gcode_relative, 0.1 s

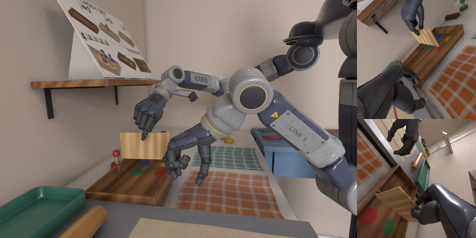R 611 63 951, 38 8 -92, 1 100 9, 0, tips 15 39 124, 17 56 126, 6 46 62, -10 43 55, -22 42 51. L 441 234 905, 10 -4 -99, -95 30 -10, 41, tips 15 -19 124, 23 -75 125, 6 -75 125, -10 -40 66, -22 -39 60. Base. Camera 359 670 1114, 22 -96 -17, -98 -22 -3

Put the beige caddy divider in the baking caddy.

T1 G91 G1 X0.8 Y5.5 Z-2.8
T2 G91 G1 X0.0 Y0.0 Z0.0 A0.0 B0.0 C0.0 S41.3
